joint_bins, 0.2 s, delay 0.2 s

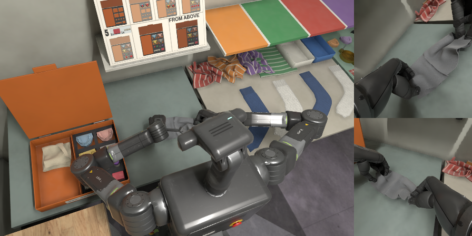R joints 62 70 -82 133 -143 41 -95, 384 -144 841, -4 50 -86, 100 9 0, 0, tips 14 42 126, 16 53 126, 6 45 63, -10 43 56, -22 42 51. L joints 60 29 -75 121 27 -85 64, 425 21 824, 3 0 -100, -95 32 -3, 21, tips 15 -22 124, 15 -72 125, 6 -44 75, -10 -40 66, -21 -39 60. Torso joints 250. Base. Camera -114 215 1901, 46 -23 -86, -34 -94 7

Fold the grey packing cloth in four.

128 128 128 128 128 128 128 2 128 128 128 128 128 128 128 128 128 128 128 128 128 128 128 128 128 128 128 128 128 128 18 129 126 126 129 130 127 128 128 126 128 128 126 128 128 126 128 128 128 128
